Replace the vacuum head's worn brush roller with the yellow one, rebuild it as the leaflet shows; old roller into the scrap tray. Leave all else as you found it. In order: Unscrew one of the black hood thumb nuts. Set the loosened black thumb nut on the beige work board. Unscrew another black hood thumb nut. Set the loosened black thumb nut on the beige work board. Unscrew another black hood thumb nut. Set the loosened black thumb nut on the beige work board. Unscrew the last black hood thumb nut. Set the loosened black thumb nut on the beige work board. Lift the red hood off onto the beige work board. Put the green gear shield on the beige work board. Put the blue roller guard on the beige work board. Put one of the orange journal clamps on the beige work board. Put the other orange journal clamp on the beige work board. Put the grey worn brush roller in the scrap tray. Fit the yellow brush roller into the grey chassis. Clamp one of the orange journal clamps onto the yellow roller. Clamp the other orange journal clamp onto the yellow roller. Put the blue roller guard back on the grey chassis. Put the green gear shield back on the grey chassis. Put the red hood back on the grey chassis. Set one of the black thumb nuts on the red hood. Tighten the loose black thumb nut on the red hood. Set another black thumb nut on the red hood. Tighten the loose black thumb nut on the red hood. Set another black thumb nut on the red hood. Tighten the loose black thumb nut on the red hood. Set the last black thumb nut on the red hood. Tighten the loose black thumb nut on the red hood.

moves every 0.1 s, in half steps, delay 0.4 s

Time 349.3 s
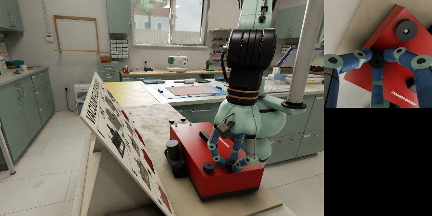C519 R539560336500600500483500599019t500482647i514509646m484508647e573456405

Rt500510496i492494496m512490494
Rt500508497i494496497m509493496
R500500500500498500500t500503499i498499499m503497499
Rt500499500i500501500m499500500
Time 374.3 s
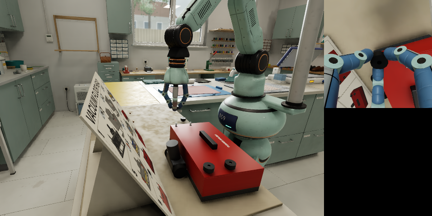C519 R512548406500600500591500457019t500484646i516509647m485509646e568432444

R499518472497442499500
R500520491
R500514500500498500500
R500510500
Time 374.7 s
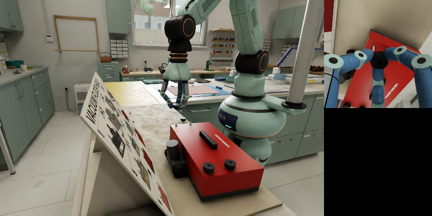C519 R512546394500600500593500537019t500484646i516509647m485509646e568434439

hold
R500502500498500501500
hold
hold
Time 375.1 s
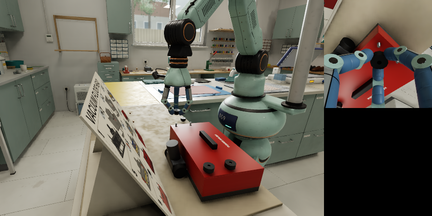C519 R512549393500600500589499545019t500484646i516509647m485509646e566436438

R500514500
R500528500
R500532500
R501528502
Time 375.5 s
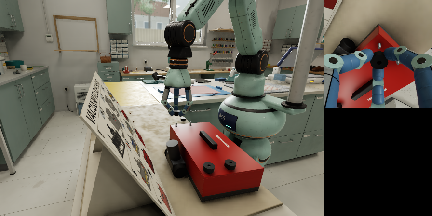C519 R512549392500600500589500545019t500484646i516509647m485509646e566436438

R499522503
R498518501
R500514500
R502512499t500511495m517493491
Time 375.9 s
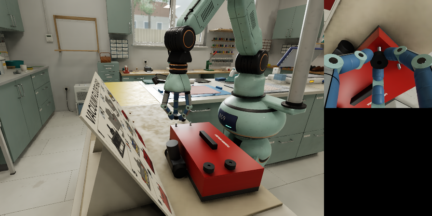C519 R512555392500600500589500545019t500484646i516509647m485509646e564438436

R500516500
R500516500i482491490m515494493
hold
R500514500
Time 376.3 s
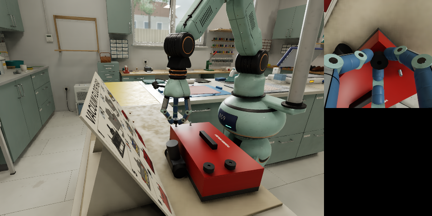C519 R512557393500600499590500545019t500484646i517508646m486509645e563439436

hold
hold
R500506500
R500494500
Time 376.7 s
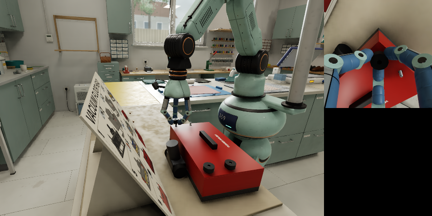C519 R512558393500600499590501545019t500484646i517508646m486509645e563439435

R500464500
R502436499
R502450499
R500484500
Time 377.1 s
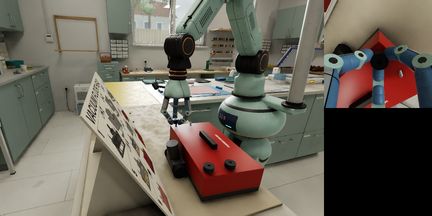C519 R512558393500600499590500545019t500484646i517509646m486509645e563439436

R499504498
R500506500
hold
hold
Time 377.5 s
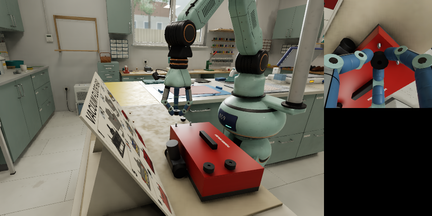C519 R512548393500600499589500545019t500484646i517509646m485509646e566435438

hold
hold
R499516498
R499530498
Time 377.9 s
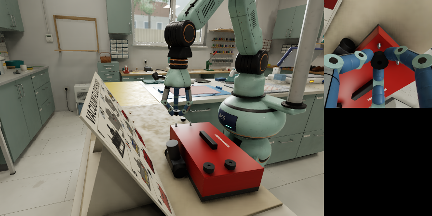C519 R512549393500600500590500545019t500484646i517509646m485509646e566436438

R499532498
R500528500
R500522500
R498518501
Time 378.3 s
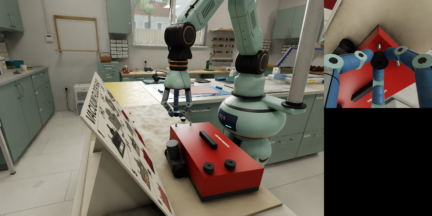C519 R512553392500600500589500545019t500484646i517509646m485509646e565437437

R498514501
R500512500
R501514502
R501516502
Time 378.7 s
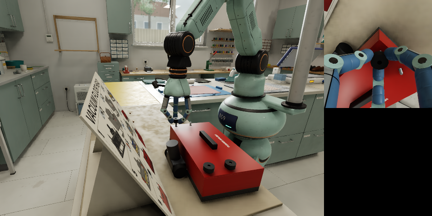C519 R512558392500600500590500545019t500484646i516509646m485509646e563439435

hold
hold
hold
R500508500
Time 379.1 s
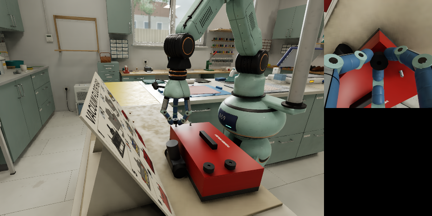C519 R512558392500600499590500545019t500484646i516509646m485508645e563439435

R500498500
R500464500
R499434498
R502448499
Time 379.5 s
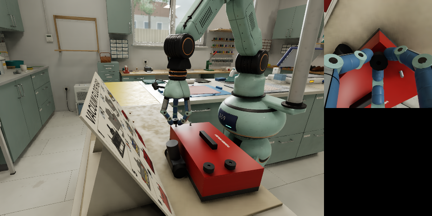C519 R512558392500600499590500545019t500483646i516509646m485508645e563439435

R502488499
R499504498
R498506501
hold
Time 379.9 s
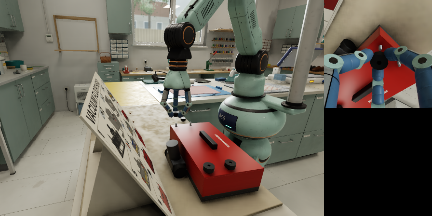C519 R512549392500600499590500545019t500484646i516509646m485509646e566436438

hold
hold
R500516500
R500530500
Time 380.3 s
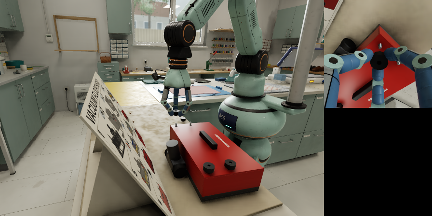C519 R512549392500600500590500545019t500484646i516509646m485509646e566436438

R500534500
R502528499
R502522499
R503518501t501511495m516495493
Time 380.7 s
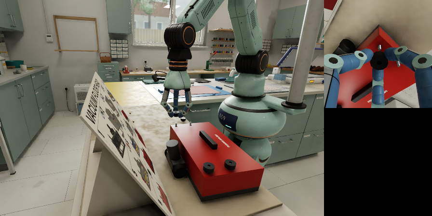C519 R512553392500600499589500545019t500484646i516509646m485509646e565437437

R503514501
R500512500
R500510500
R500506500
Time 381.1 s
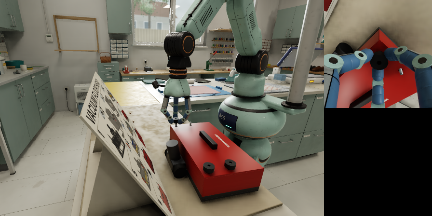C519 R512558392500600500589500545019t500484646i516509646m485509646e563439435

hold
hold
R501502502500546500500
R501502502500592500500
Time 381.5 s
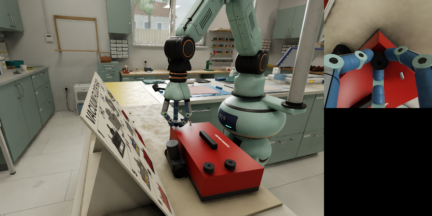C519 R512560392500600500590500545019t500484646i516510646m485510647e562440435

R501502502502610499500
R501500502502610499500
R500500500500610500500
R500500500500612500500
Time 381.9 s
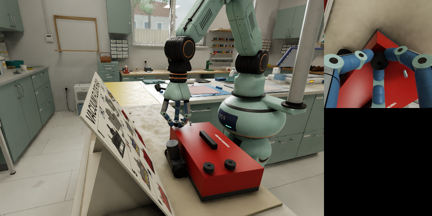C519 R512560392500600500600500503019t500484646i516509646m485510647e562440435

R502500499500614500500
R501500497500612500500
R499500498498612501500
R498502496498610501500
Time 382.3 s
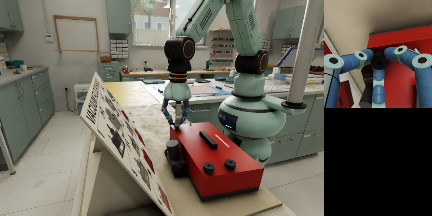C519 R512560393500600500569500428019t500484646i517509646m486510647e562440435

R498500496500612500500t501511495i481493491m514492492
R498500496500612500500t501512495
R498502496498612501500t501512494
R498502496498610501500t501512494
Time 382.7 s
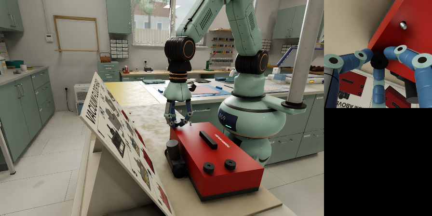C519 R512560393500600500504500400019t500483646i517508646m486510647e562440435

R497502497498610501500t501512494i481493490
R497502497500612500500t501512494m515494492
R497500497500612500500t501512494
R497500497500612500500t501512494i482492491m515495492
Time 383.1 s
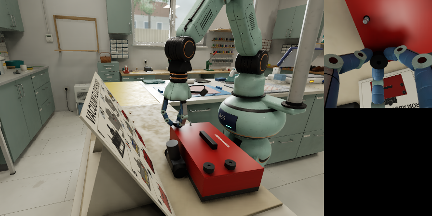C519 R513560393500600500429500429019t500483646i516508646m485508646e562440435

R497500497499612503500t501512494
R495500498499612503500t501512494i481492490
R495500498500610500500t501512495
R496500500500612500500t501512495
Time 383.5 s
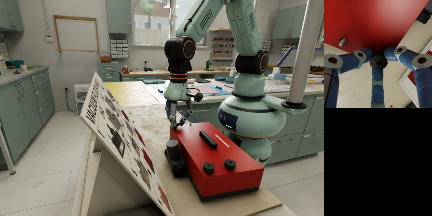C519 R513560393501600500400501504019t500483646i516509646m485508647e562440435

R496500500501610502500
R496500500501610502500
R496500500500610500500t501512495i483491491
R496500502500610500500
